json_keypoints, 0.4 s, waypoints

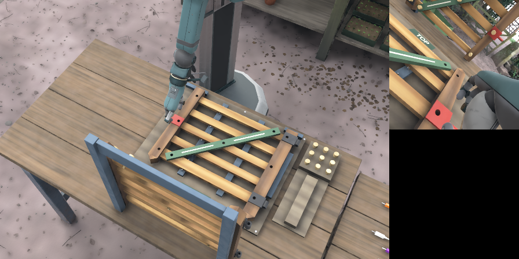R 314 -532 81, 3 1 -100, 37 -93 0, 31, tips 16 16 107, 16 79 108, 6 43 74. Base. Camera 1055 -1014 1397, -42 32 -85, 62 79 0
{"arm": {"points": [310.4, -532.8, 200.6, 304.4, -508.5, 80.6, 323.1, -555.4, 80.8], "thumb": [15.8, 15.5, 107.0], "index": [15.8, 78.8, 107.7], "middle": [6.4, 43.3, 74.0]}, "base": [0.0, 0.0, 0.000]}

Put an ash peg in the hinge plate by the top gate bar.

{"arm": {"points": [310.2, -532.6, 202.1, 303.9, -507.3, 82.2, 323.2, -555.5, 82.2], "thumb": [16.3, 13.5, 111.5], "index": [16.3, 82.3, 113.7], "middle": [5.8, 43.8, 80.5]}, "base": [0.1, 0.0, 0.000]}
